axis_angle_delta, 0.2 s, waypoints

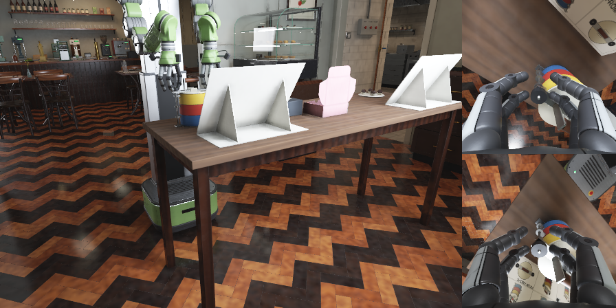R 564 -180 991, 0 0 -100, -69 72 0, 34, tips 18 -25 146, 18 25 146, -18 25 146, -18 -25 146. L 589 0 991, 0 0 -100, 60 -80 0, 34, tips 18 25 147, 18 -25 146, -18 -25 147, -18 26 146. Base. Camera 1823 -597 1160, -82 46 -34, 49 87 -2

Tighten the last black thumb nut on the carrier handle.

right position: 0.2 -0.1 0.0; rotation: 0.00 0.01 1.00 7.2; gripper: 3.4; thumb: 0.0 0.0 0.0; index: 0.0 0.0 0.0; middle: 0.0 0.0 0.0
left position: 0.0 0.0 0.0; rotation: -0.16 0.01 0.99 0.1; gripper: 3.4; thumb: 0.0 0.0 0.0; index: 0.0 0.0 0.0; middle: 0.0 0.0 0.0; ring: 0.0 -0.1 0.0
base: 0.0 0.0 0.0
